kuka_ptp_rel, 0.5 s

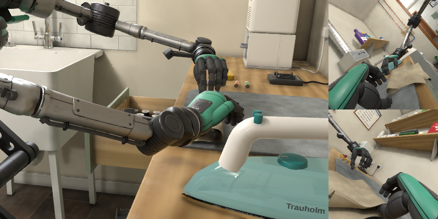R joints 80 37 -100 76 -144 -26 -139, 622 -3 212, 38 66 -65, 33 56 76, 20, tips 15 29 124, 21 64 125, 4 65 125, -13 63 122, -28 66 110. L joints 69 48 -72 61 -21 67 82, 585 177 234, 13 -66 -74, -13 73 -67, 38, tips 15 -20 124, 21 -73 125, 4 -73 125, -12 -74 122, -28 -75 109. Torso joints 244. Camera 607 -720 471, -13 94 -31, 99 15 3

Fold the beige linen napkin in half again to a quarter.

R: PTP_REL {A1 0.17, A2 1.46, A3 -0.10, A4 1.37, A5 -0.17, A6 -0.10, A7 0.05}
R: GRIP(21.6)
R: SET_little({little_x 0.2, little_y 0.0, little_z -0.9})
L: PTP_REL {A1 0.00, A2 0.02, A3 0.00, A4 0.06, A5 -0.01, A6 -0.04, A7 0.02}
L: GRIP(38.1)
